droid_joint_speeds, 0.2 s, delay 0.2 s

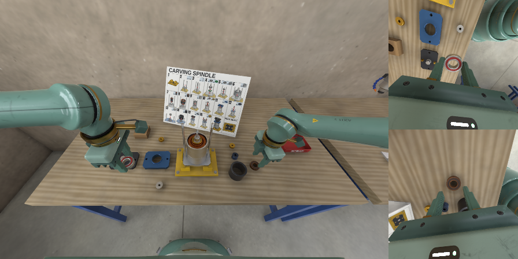R joints 96 56 -110 114 -125 84 -59, 433 -267 64, 0 0 -100, -100 -8 0, 46. L joints 107 56 -98 136 125 -104 24, 353 208 190, 0 1 -100, -100 -2 0, 40. Torso joints 293. Base. Head 0 48. Camera 162 0 547, 67 0 -74, 0 -100 0

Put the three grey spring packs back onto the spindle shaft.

[0.12, -0.33, -0.07, -0.19, 0.17, -0.04, -1.16, 0.58, 0.44, -0.54, 0.10, -0.49, 0.61, -0.15, 0.12, 0.73, 0.000, 0.000, 0.000, 0.00, 0.00, 0.00]
